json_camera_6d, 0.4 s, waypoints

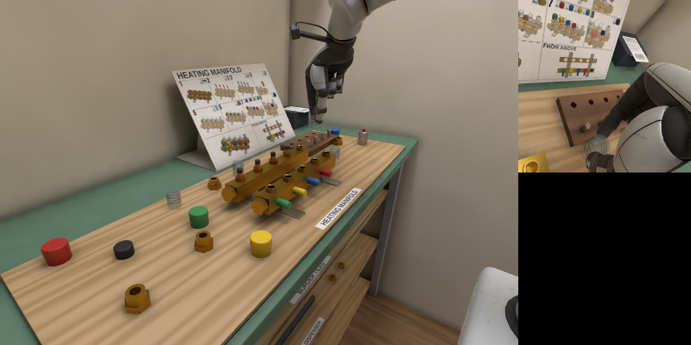R 159 -162 783, 2 91 41, -9 -41 91, 10, tips 21 44 176, 22 87 178, 9 63 90, -14 59 81, -31 58 73. Base. Camera 321, -2 -91 -41
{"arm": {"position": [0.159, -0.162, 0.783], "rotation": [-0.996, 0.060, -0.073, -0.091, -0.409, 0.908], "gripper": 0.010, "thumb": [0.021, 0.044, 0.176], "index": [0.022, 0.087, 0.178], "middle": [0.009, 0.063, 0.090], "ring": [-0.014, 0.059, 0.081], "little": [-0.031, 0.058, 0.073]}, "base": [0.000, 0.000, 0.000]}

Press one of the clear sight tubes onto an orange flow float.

{"arm": {"position": [0.093, -0.128, 0.716], "rotation": [-0.951, 0.142, -0.276, -0.310, -0.376, 0.873], "gripper": 0.000, "thumb": [0.024, 0.066, 0.170], "index": [0.026, 0.065, 0.170], "middle": [0.009, 0.064, 0.089], "ring": [-0.015, 0.062, 0.079], "little": [-0.030, 0.059, 0.073]}, "base": [0.000, 0.000, 0.000]}
